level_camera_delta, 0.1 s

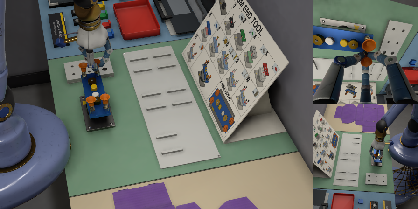R -182 968 1195, 2 100 8, 12 -8 99, 9, tips 0 -12 146, 12 7 146, -12 7 146. Base. Camera 1092, 0 69 73, 100 0 0

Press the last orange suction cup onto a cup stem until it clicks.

R500500500500500500491t499508496i491495496m512494494 B500500500
